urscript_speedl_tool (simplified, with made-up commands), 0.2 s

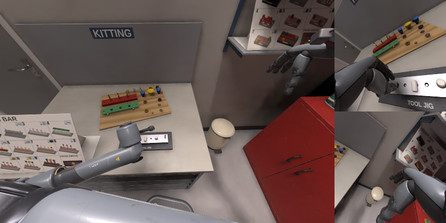R 372 234 336, 0 100 0, 18 0 98, 96, tips 17 -13 122, 29 106 123, 6 107 125, -18 107 121. L -177 573 312, 0 100 0, 53 0 -85, 7, tips 17 -34 123, 25 -58 124, 6 -58 125, -14 -43 56. Base. Head 10 50. Camera 1500, 0 77 64, 100 0 0

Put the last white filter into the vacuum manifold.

right: speedl(in_tool([0.000, 0.000, 0.000, 0.00, 0.00, 0.00]), a=5)
right: rq_move(0)
right: set_thumb([0.000, 0.000, 0.000])
right: set_index([0.000, 0.000, 0.000])
right: set_middle([0.000, 0.000, 0.000])
right: set_ring([0.000, 0.000, 0.000])
left: speedl(in_tool([-0.003, -0.011, 0.033, 0.04, -0.03, 0.00]), a=5)
left: rq_move(255)
left: set_thumb([0.000, 0.000, 0.000])
left: set_index([0.000, 0.000, 0.000])
left: set_middle([0.000, 0.000, 0.000])
left: set_ring([0.000, 0.000, 0.000])
set_base([0.000, 0.000, 0.00])
set_head([0.00, 0.00])
